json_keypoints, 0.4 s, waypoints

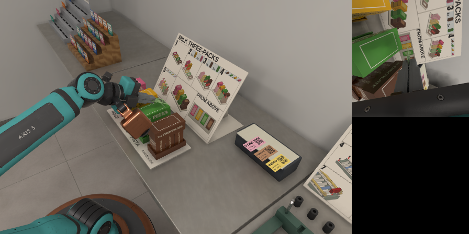R 379 65 198, 88 1 -48, 48 1 88, 0. Base. Camera 80 -555 694, 42 64 -64, 84 -54 0
{"arm": {"points": [273.8, 64.6, 255.7, 374.1, 65.3, 189.1, 383.9, 65.5, 207.0]}, "base": [0.0, 0.0, 0.000]}

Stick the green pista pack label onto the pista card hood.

{"arm": {"points": [260.0, 92.0, 227.7, 363.0, 94.0, 165.0, 373.2, 94.2, 186.3]}, "base": [0.1, -0.1, 0.000]}
